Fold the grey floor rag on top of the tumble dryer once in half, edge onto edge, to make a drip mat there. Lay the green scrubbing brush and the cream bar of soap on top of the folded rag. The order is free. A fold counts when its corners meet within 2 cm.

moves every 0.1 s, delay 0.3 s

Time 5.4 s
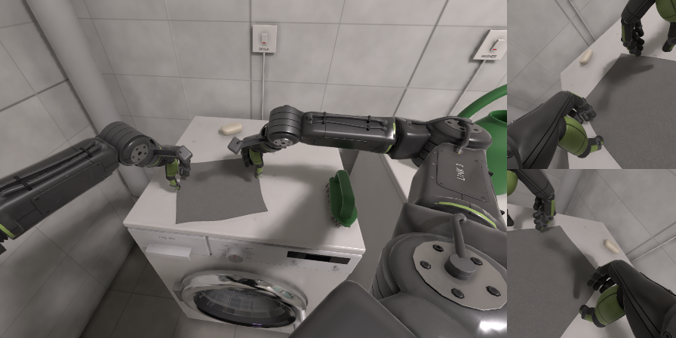C541 R499605368499600503454497589036t515521624i521572625m504572625r488573622l473575609e587558330 L450605360501600503482503402036t515479624i521428626m504427625r488427622l473425609e409556267

hold
R499509498499500499500 L501509500498500501500
R498517498498500499500 L501516501497500501500e508503505
R498518498498500499500 L501517501
R499515498 L500513500499500500500
R499512498 L500512498
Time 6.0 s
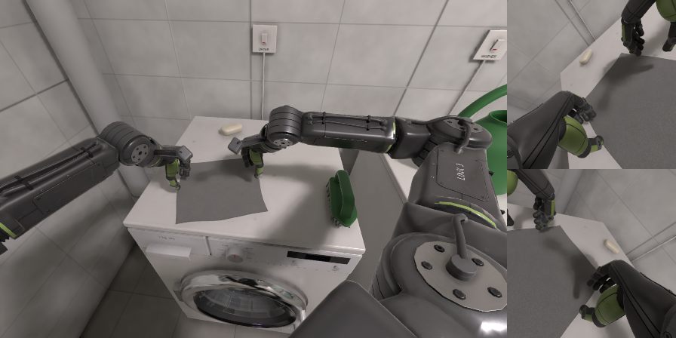C541 R499607368500600502454498589036t515521624i521572625m504572625r488573622l473575609e586559330 L450607360500600501482501402036t515479624i521428626m504427625r488427622l473425609e411557268

R500511498 L500511498
R500507499 L500507499
hold
hold
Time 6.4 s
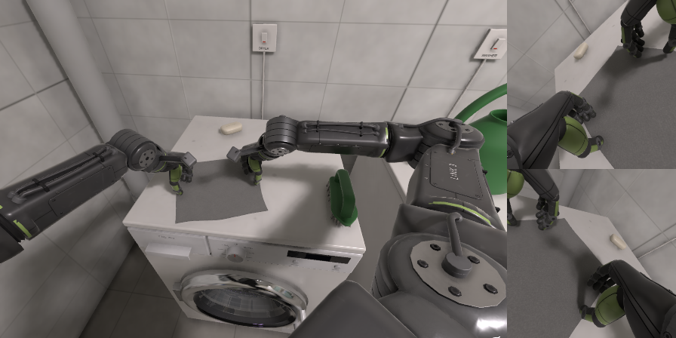C541 R499613368500600500454500589036t515521624i521572625m504572625r488573622l473575609e585560331 L451612361500600500482500402036t515479624i521429625m504427625r488427622l473425609e412559268

Rt500505500i500495500m500496500r500495500l500496500 Lt500495500i500504500m500504500r500505500l500504500
R500502499
Ri500495500m500496500r500495500l500496500 Li500505500m500504500r500505500l500504500
Rt500504500i500494500m500496500r500494500l500495500 Lt500496500i500505500m500504500r500505500l500505500
Rt500504500i500494500m500496500l500495500 Lt500496500m500504500r500505500l500505500
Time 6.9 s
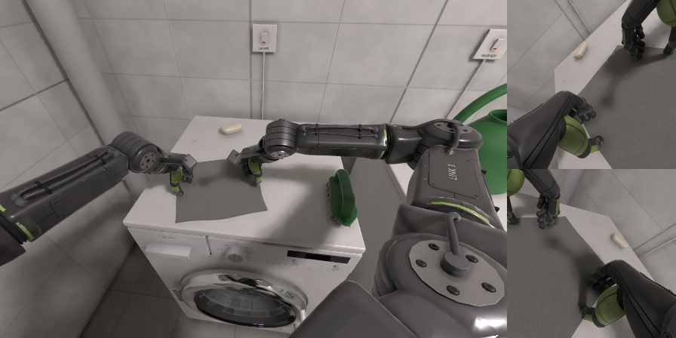C541 R498614368500600500454500589031t515523624i521569626m504570625r488569622l473572610e585560331 L451612361500600501482501402031t515477624i521430625m504430625r488430622l473428610e412559269

Ri500494500m500496500r500494500l500495500 Lt500496500i500505500m500504500r500505500l500505500
Rt500504500i500493499m500496500r500494500l500494500 Lt500495500i500505500m500504500r500505500l500505500
Rt500504500i500493499m500496500r500494500l500494500 Lt501495500i500505500m500504500r500505500l500506500
Rt500504500i500494500m500496500r500494500l500494500 Lt501495500i500505500m500504500r500505500l500506500
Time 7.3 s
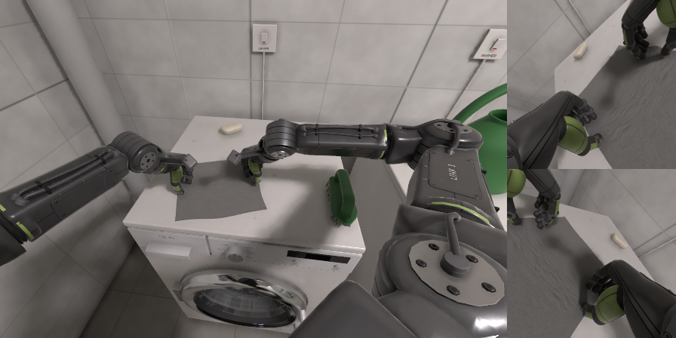C541 R498613368500600500454500589022t515527624i521563626m504565625r488563622l472567610e585560331 L451612361500600501482501402024t514473624i521434625m504435625r488436622l472433610e412559269

Rt500505500i500496500m500496500r500494500l500494500 Lt500495500i500505500m500504500r500505500l500506500
Rt500505500i500495500m500496500r500494500l500494500 Lt500495500i500505500m500504500r500505500l500506500
Rt500505500i500494500m500496500r500494500l500494500 Lt500494500i500506500m500504500r500506500l500506500
Rt500505500i500494500m500496500r500494500l500494500 Lt500493500i500506500m500505500r500506500l500506500
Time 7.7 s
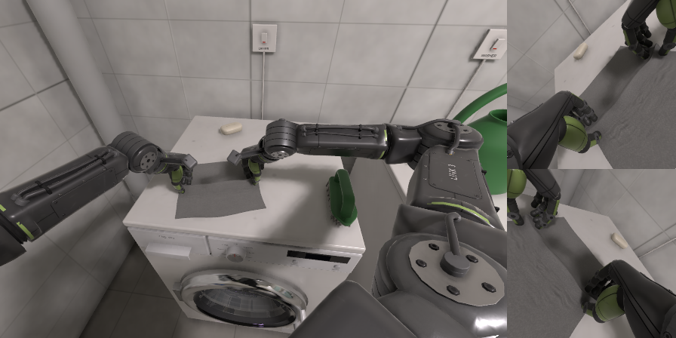C541 R498614368500600500454500589014t515530624i521557626m504561625r488556622l472560610e585560331 L451612361500600501482501402015t515469625i521439626m504439625r488442622l472440610e412559269

Rt500505500i500493499m500495500l500494500 Lt500497499i500506500m500505500r500506500l500506500
Rt500506500i500494498m500495500r500497499 Lt500498499i500507500m500506500r500505500l500505499
Rt500507499m500495500 Li500502499m500506499
Rt500508499i499498499m500495500 Li500500499m500506499
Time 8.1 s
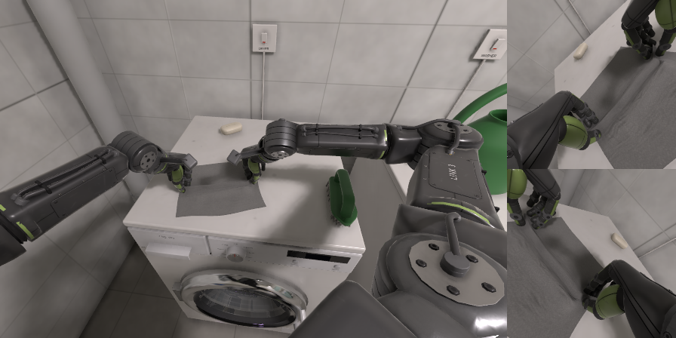C541 R498613368500600500454500589004t515535625i522553626m504556625r487549622l472553610e585560331 L451612361500600500482500402008t515466626i521445626m504442626r487449622l472447610e412559269

Rt500502499m500495500 Lt499495499i500502499m500502499
Rt500509497i499495498m500498498 Lt500482495i499509497m500504498
Rt502523491i498487495m501494496 Lt502470488i499515494m501507496
Rt504534484i498482492m501492495 Lt503463483i498519491m501510495
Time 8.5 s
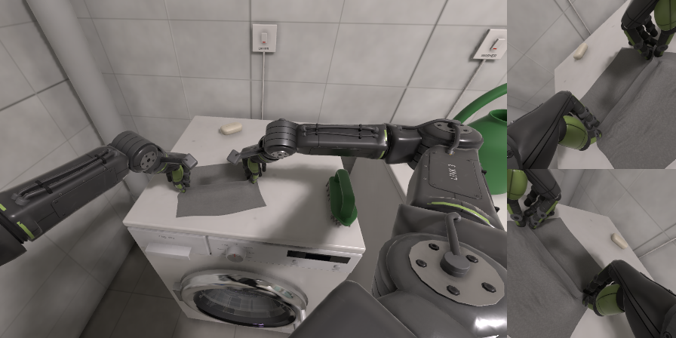C541 R498613368500600500454500589000t515537625i522552626m504551626r487547621l472549610e585560331 L451612361500600501482501402005t516468625i521450625m504446626r487453622l472451609e412559269

Rt505537482i497479491m501490495 Lt504465483
hold
R501502500 Lm500510495
Rt504537481m500489494 L498506498
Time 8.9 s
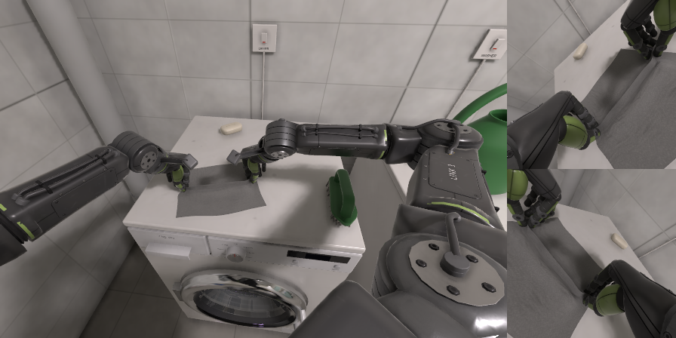C541 R498613368500600500454500589000t515538625i520551626m505551625r487547621l472549610e585560331 L451612361500600501482501402000t515464624i519451625m504447625r487453622l472451609e412559269

Rt504538481 Lt502466483
R501499500 L498502498501500500500i497520490m501504498
R501494499502500501500 L498495498502500500500
R500487502504500502500i496479490 L498489500503500500500
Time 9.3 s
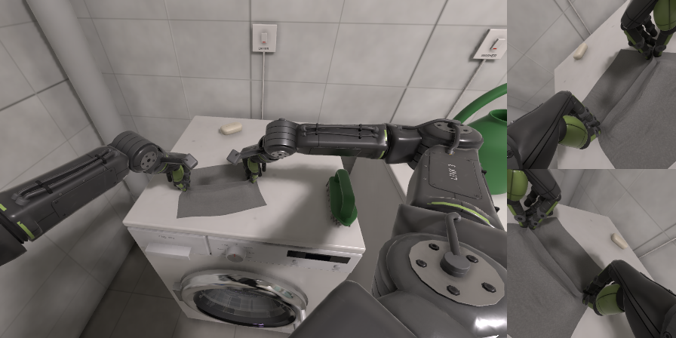C541 R498613368500600500454500589000t515538625i522550626m505551626r487547621l472549610e585560331 L451612361500600500482500402000t517463624i521451625m504455622r487453622l472451609e412559269

R500482505505500502500 L497483504505500499500m500503499
R499482508505500502500 L497482507505500499500
R499485508504500502500e502494499 L497483509505500499500t503469484
R500490506503500501500 L498487507504500500500
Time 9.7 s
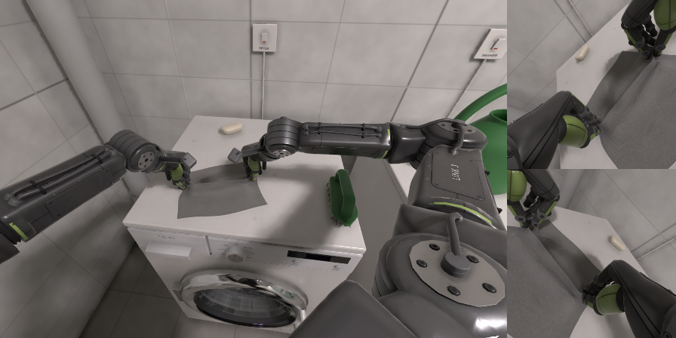C541 R498609368498600504454496589000t515539625i522551626m505551626r487547621l472549610e587559330 L451608361501600504482504402000t517459624i523449626m505455621r487453622l472451609e410557267

R500495503
hold
hold
hold
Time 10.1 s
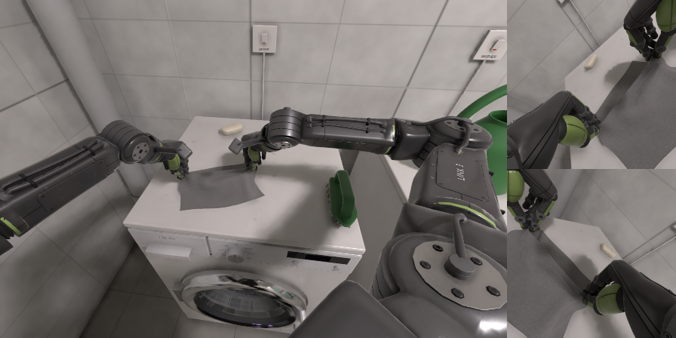C541 R498604372496599509454490588000t515539625i522551626m505551626r487547621l472549610e587559330 L450603365502599510482510402000t516459623i523448626m504456622r487453622l472451609e411556268

hold
R499493506503500502500 L497493506503500499500
R498485514505500503500 L495485515506500499500
R497478522507500504500 L495477522508500499500
R496473527509500505500 L494472527510500498500
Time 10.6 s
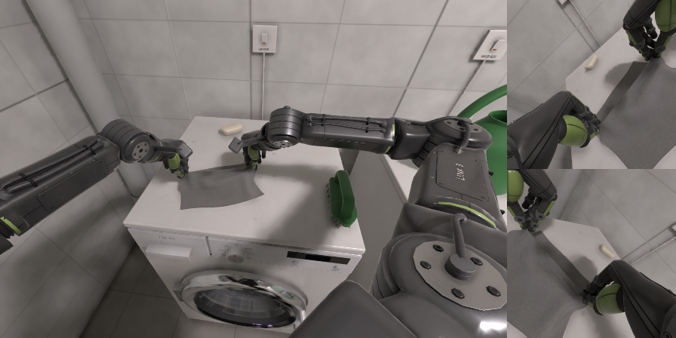C541 R497602375494599512454487588000t515539625i522551626m505551626r487547621l472549610e587558330 L449600368502599513482513403000t516459623i523448626m504456622r487453622l472451609e411556268

R497471526509500504500 L494472526510500498500
R497472522508500504500 L495473522509500499500
R498474516506500503500 L496474517507500499500
R499475512505500502500 L497476512505500499500
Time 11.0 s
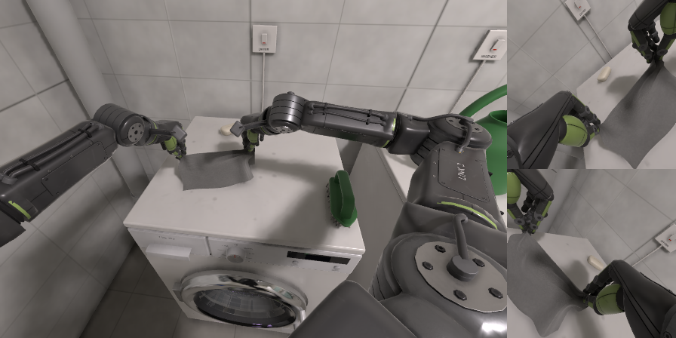C541 R496590386488596523455474585000t515539625i522551626m505551626r487547621l472549610e586558330 L448589379505596526482526405000t516458623i523448626m504456622r487453622l472451609e416555271

R499477509504500502500 L497478508504499499500
R499481506 L498481506504499500500
R500489503502500501500 L498489503502500500500
hold
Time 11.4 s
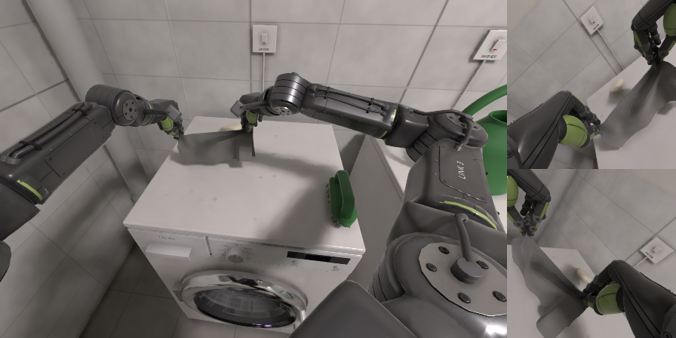C541 R495580392485594529456467584000t515539625i522551626m505551626r487547621l472549610e584557331 L447578385506594533484533407000t516458623i523448626m504456622r487453622l472451609e422552273

R500500499500500500500
hold
hold
hold
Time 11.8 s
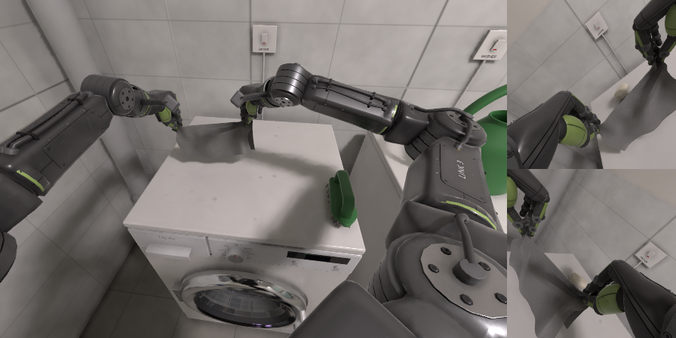C541 R495578393484594530456466583000t515539625i522551626m505551626r487547621l472549610e584556332 L447577386506594533483534407000t516458623i523448626m504456622r487453622l472451609e423551274

hold
hold
hold
hold
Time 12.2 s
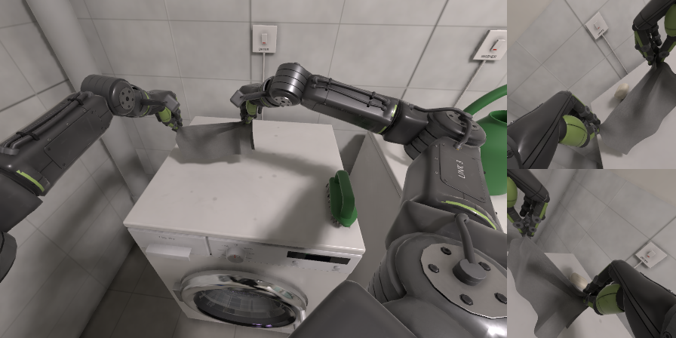C541 R494578393484594530456466583000t515539625i522551626m505551626r487547621l472549610e584556332 L447577386506594533483534407000t516458623i523448626m504456622r487453622l472451609e423551274

R501501498
hold
hold
hold
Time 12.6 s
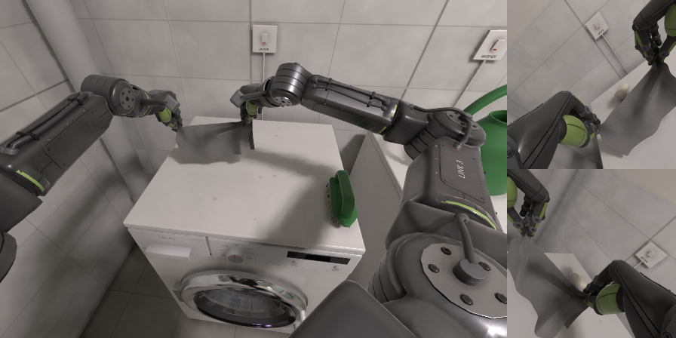C541 R495578393484594530456466583000t515539625i522551626m505551626r487547621l472549610e584556332 L447577386506594533483534407000t516458623i523448626m504456622r487453622l472451609e423551274

hold
hold
hold
hold
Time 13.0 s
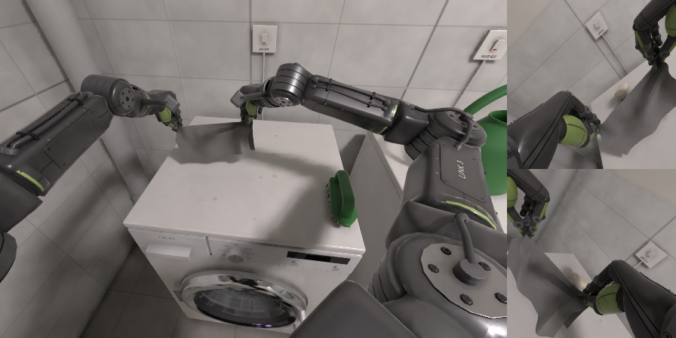C541 R495578393484594530456466583000t515539625i522551626m505551626r487547621l472549610e584556331 L447577386506594533483534407000t516458623i523448626m504456622r487453622l472451609e423551274

hold
hold
hold
hold
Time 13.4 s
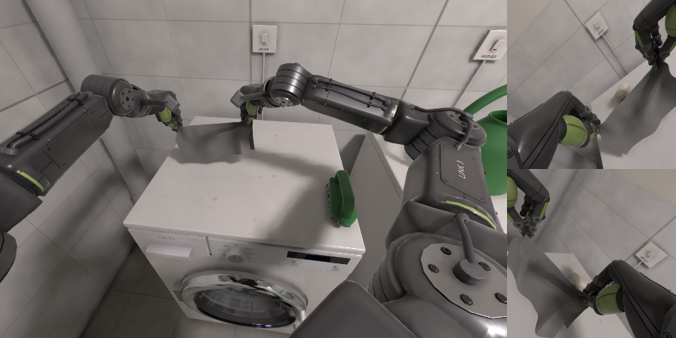C541 R495578393484594530456466583000t515539625i522551626m505551626r487547621l472549610e584556331 L447577386506594533483534407000t516458623i523448626m504456622r487453622l472451609e423551274

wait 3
R500504499505500500500 L499504499503500501500
R500507499509500501500 L499507499506500501500e488503496
R501511498513500502500 L499511498509500501500
R501514498517500503500 L499514498511500502500
R501516498518500503500 L499516498511500502500
R501516496518500502500 L500515497510500501500
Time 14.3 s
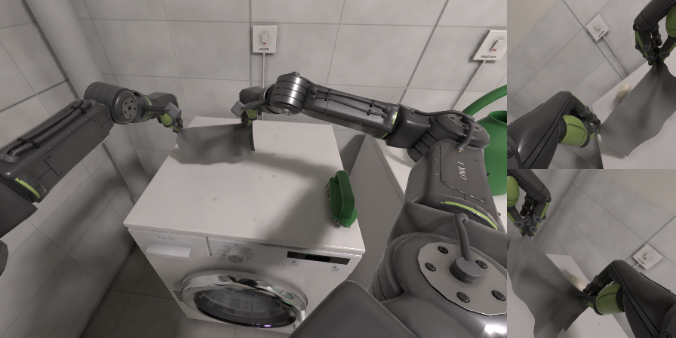C541 R495581393483589541457455578000t516539625i522551626m505551626r487547621l472549610e586558330 L447579386505591541483541411000t516458623i523448626m504456622r487453622l472451609e419553272

R501518491514500502500 L501518492508500501500
R501519486509500502500 L501520486506501501500
R503519481505500501500 L502519480
R504518475 L504518475501500500500
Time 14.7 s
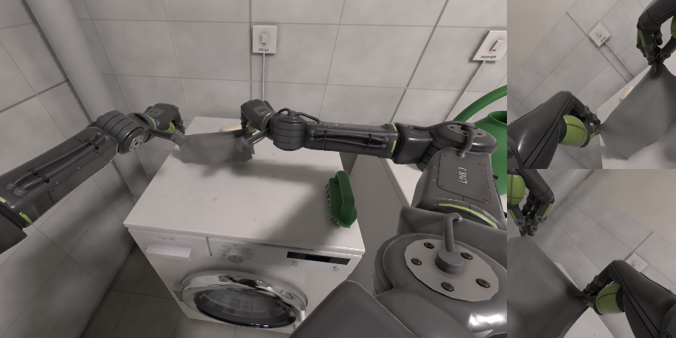C541 R495588392480576562459436565000t515539625i522551626m505551626r487547621l472549610e589561327 L447586386502584554482553417000t516458623i523448626m504456622r487453622l472451609e412559269

R505514470498500499500 L505514469499500499500e480514484
R506510466495500499500 L505510465497500499500
R505509464493500499500 L505509464495500499500
R505510466491500498500 L505509465494500499500
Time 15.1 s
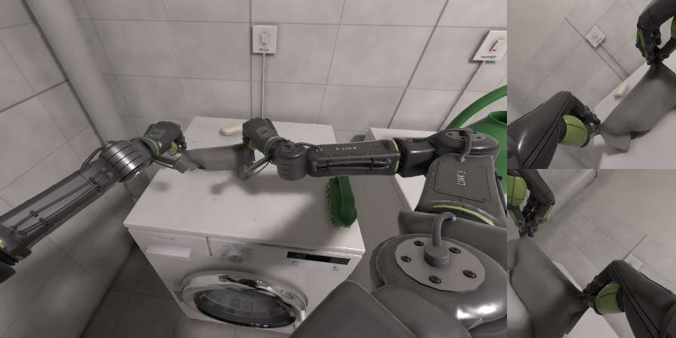C541 R496594382479574564460434563000t515539625i522551626m505551626r487547621l472549610e592562325 L448593376503583556482555419000t516458623i523448626m504456622r487453622l472451609e404568262

R504510472488500497500 L504511470492500499500
R503510477484500496500 L504512475490500498500
R503511480482500496500 L503512478489500498500
R503512480482500495500 L503513478488500499500
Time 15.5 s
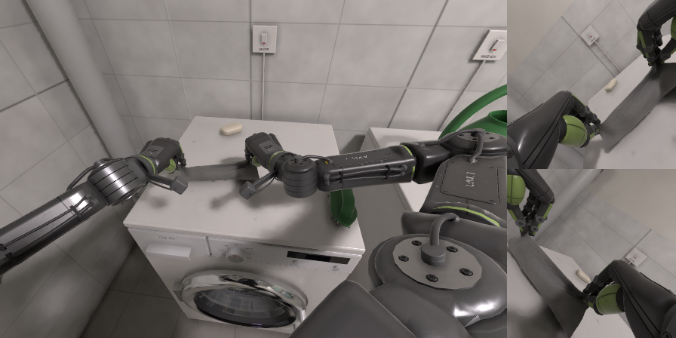C541 R498598368481583553458444572000t515539625i522551626m505551626r487547621l472549610e594560323 L450597361504587548482548414000t516458623i523448626m504456622r487453622l472451609e397570256

R503513480482500495500 L503514479485500500500e498485501
R502514479482500495500 L503514480483500501500e502481506
R502514480483500494500e494498506 L504513480482500502500
R502513481484500492500 L503513481482500503500
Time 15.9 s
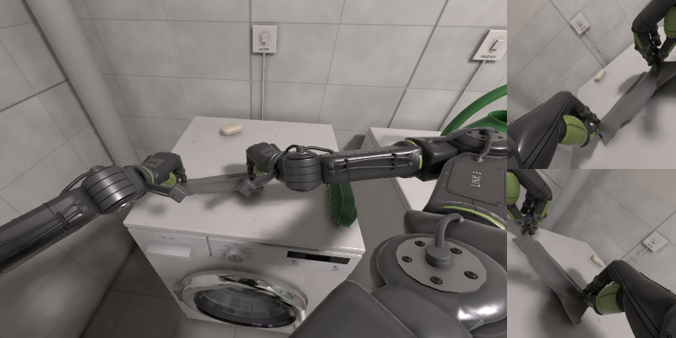C541 R500605357488596525455472585000t515539625i522551626m504551626r487547621l472549610e594559323 L452603350505596528483528406000t516458623i523447626m504455622r487453622l472451609e395566255

R502510485488500493500 L502510485486501503500
R501508489491500495500 L502508489490501502500
R501505494 L501504493494500501500
R500502498
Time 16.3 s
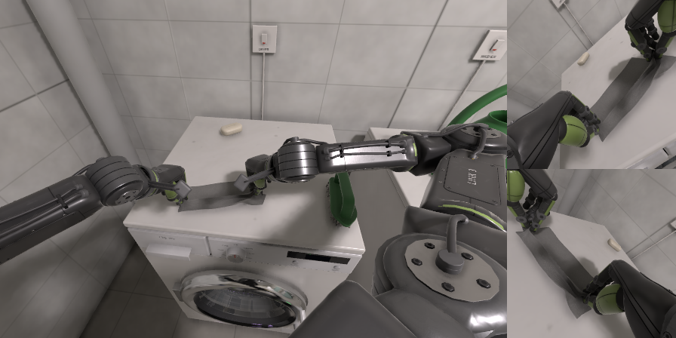C541 R501610349497600506453493588000t515539625i522551626m505551626r487547621l472549610e591559326 L453608343501600507482507402000t516458623i523447626m504455622r487453622l472451609e397560257

hold
R500500500500500500500 L499501500
hold
hold
R500489498498500499500 L499489498498500500500
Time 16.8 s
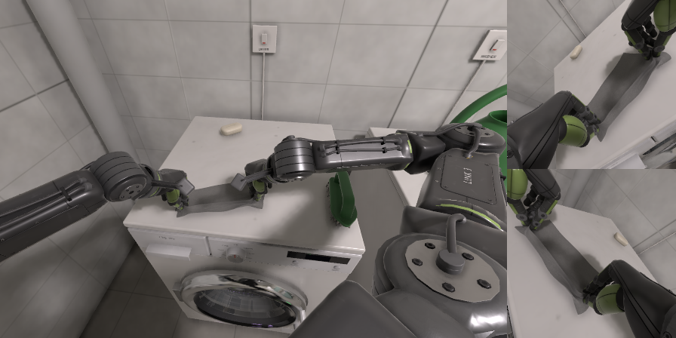C541 R501611348499600501453498588000t515539625i522551626m505551626r487547621l472549610e591559327 L454609341500600501482501402000t516458623i523447626m504455622r487453622l472451609e398560258

R500475495496500499500 L499475496496500499500
R501464493494500499500 L500464494494500499500
R501459492492500498500 L501459492492500499500
R501460493493500498500 L500460493493500499500
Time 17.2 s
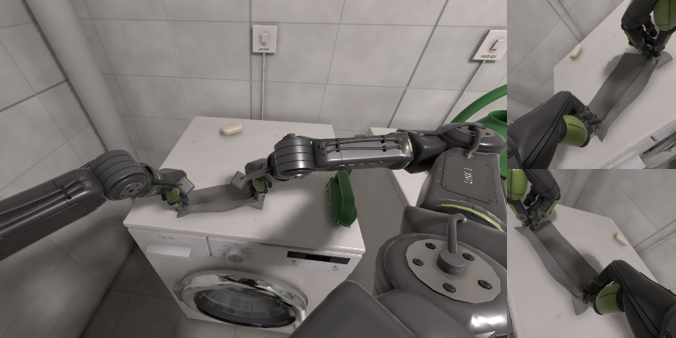C541 R502607347500600499453501588000t515540625i522551626m505551626r487547621l472549610e590558327 L454605340500600499482499402000t516458623i523447626m504455622r487453622l472451609e398557259

R501465494494500499500 L500464495495500499500e506477503
R500470495495500499500 L500469496496500500500e506479502
R500474497496500499500 L500473498496500500500e507484503
R499488505 L498488504e508494506
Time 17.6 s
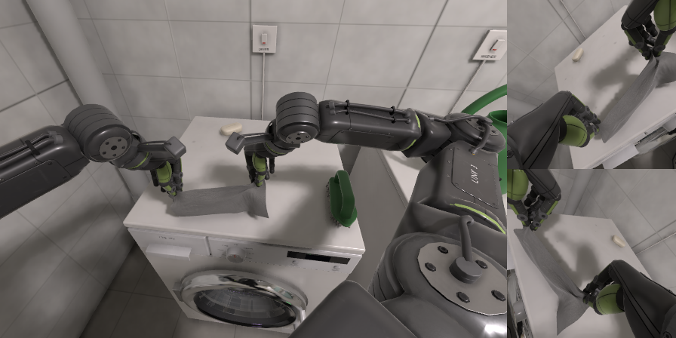C541 R502588344502599487454512588000t515540625i522551626m505551626r487547621l472549610e588555329 L454587337502599487482488402000t516458623i523447626m504455622r487453622l472451609e401547260

R498503513499500500500 L497503512499500499500e509501508
R498515516 L496514516499500500500
R498519518 L496519517
R497522521502500500500 L496522520502500500500
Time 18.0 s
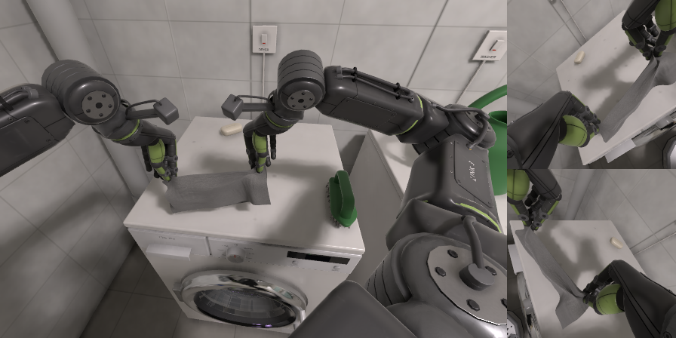C541 R502582345503599484454516587000t515540625i522551626m505551626r487547621l472549610e585554331 L454580338502599483482484403000t516458623i523447626m504455622r487453622l472451609e404543262

R496523524503500500500 L495523524504500501500i495524489
R496524526504500500500 L494525526504500501500
R496525528505500500500 L494525527504500501500
R496527528505500501500 L495526527505500501500
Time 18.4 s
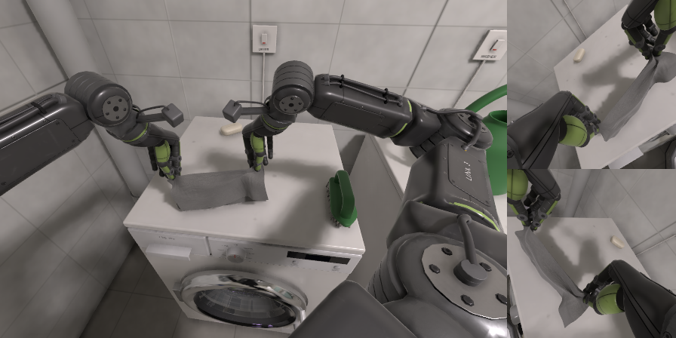C541 R500590354503599484454515587000t515540625i522551626m505551626r487547621l472549610e585556331 L453588347503599484482485403000t516458623i523447626m504455622r487453622l472451609e409548266

R496527526505500501500 L494526526505500501500
R497526525505500501500e496505502 L494526525505500501500
R497523524505500501500e497502502 L495524523505500501500
R498519521504500500500e495503503 L495519520505500501500
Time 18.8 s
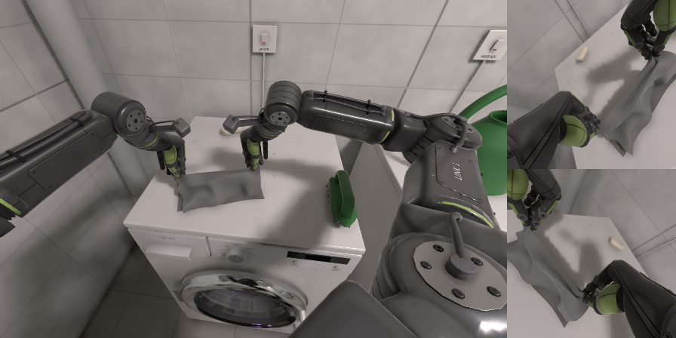C541 R498600366502599489453510588000t515540625i522551626m505551626r487547621l472549610e583560332 L451599359502599489482490402000t516458623i523448626m504456622r487453622l472451609e417555271

R498515516504500500500 L496515517504500501500
R499509509 L497509509
L498503502
hold
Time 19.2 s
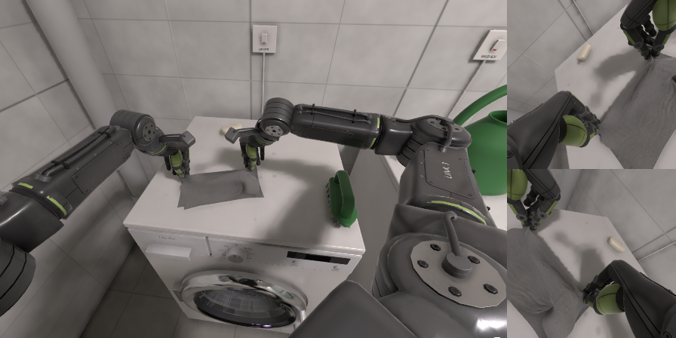C541 R497610377501600495453505588000t515540625i522551626m505551626r487547621l472549610e581561333 L449608370501600495482496402000t515458623i523448626m504456622r487453622l472451609e427560275

hold
R500500502502500500500t504535482i496479490m500490495 L498500503502500501500i496523489
R500498505503500500500t502523489i498489495m500497497r499507501l499506501 L497497506504500501500t502482491i497513494m500495501r499494501l498494502
R500492505504500501500t500499498i499509501m500511500r499516502l498517501 L498491505505500501500t500504499i499494499m500481503r499484501l498484502
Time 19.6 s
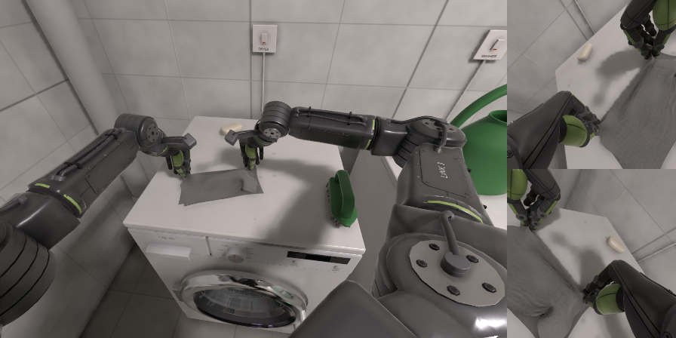C541 R497610378501600496453504588000t515540625i522551626m505551626r487547621l472549610e581561334 L449609371501600496482496402000t515458623i523448626m504456622r487453622l472451609e428560275

R500485501506500501500t499480500i499519500m500524501r500527502l500522500 L498484501506500501500t500521501i499481499m500477503r499476500l500477501
R500480492508499502500t499476500i499519499m500521500r500518500l502521499 L502479492508501500500t501526502i499481499m500477502r500482499e470491489
R498479481509496504500t500480501i499516499r501508498 L508480482509504499500i499483500m500485501r501492499e460491483
R497488469509493506500t500493500r501505498l501506499 L514492471510507498500t500508500i500493499r501494499l502493499
